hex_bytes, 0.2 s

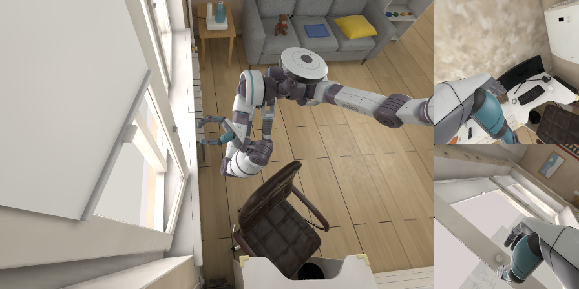R -35 707 404, -98 0 -18, -18 -17 97, 50, tips 21 23 153, 30 93 154, 5 93 155. L 698 535 171, 0 100 0, -9 0 100, 119, tips 21 14 152, 30 -130 154, 6 -130 154. Camera 2185, 3 90 44, 100 -3 0

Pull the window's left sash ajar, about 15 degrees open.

done
